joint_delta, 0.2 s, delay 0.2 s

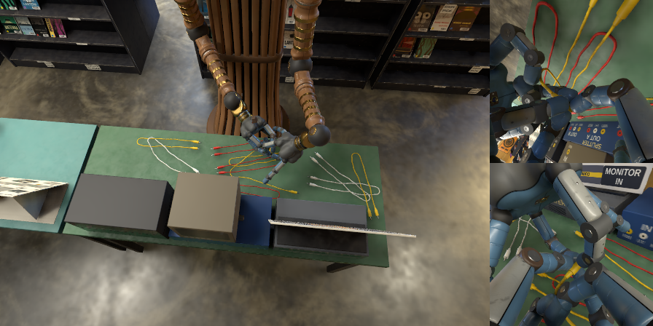R joints -5 -21 -25 106 33 -21 96, 505 154 893, 69 66 -32, 26 -63 -73, 5, tips 0 -10 173, -26 0 114, -2 15 181, -34 0 132. L joints 44 2 -35 105 41 -111 -91, 522 149 887, -5 -62 -79, 8 78 -62, 6, tips 0 12 160, 135 0 164, 0 -14 161, -127 0 173. Torso joints 500. Base. Camera 1098 121 2061, -41 -6 -91, -9 100 -3

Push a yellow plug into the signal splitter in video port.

R498499502502501500498495t500508495i500500500m503490495r500501501 L500500500498500501498494t500496497i500500500m500510493r497500498 B500500500
